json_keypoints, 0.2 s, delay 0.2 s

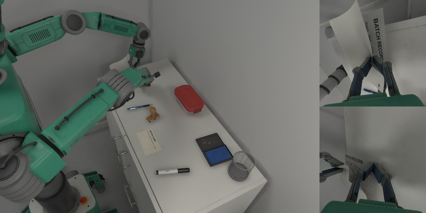R 634 171 834, 26 62 -74, -27 -69 -67, 0. L 637 261 879, -29 4 -96, 95 -14 -29, 3. Base. Camera 161 -704 1709, 38 56 -73, 83 -56 1
{"right": {"points": [603.6, 96.7, 922.5, 637.1, 178.2, 840.5, 631.6, 164.5, 827.0]}, "left": {"points": [671.9, 256.6, 993.3, 647.7, 259.7, 875.2, 626.4, 262.9, 881.9]}, "base": [0.0, 0.0, 0.000]}

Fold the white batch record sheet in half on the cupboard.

{"right": {"points": [603.3, 96.4, 919.9, 636.5, 177.9, 837.6, 630.9, 163.9, 824.0]}, "left": {"points": [677.8, 256.7, 973.4, 652.7, 260.1, 855.7, 633.6, 262.9, 861.6]}, "base": [-0.1, 0.0, 0.000]}
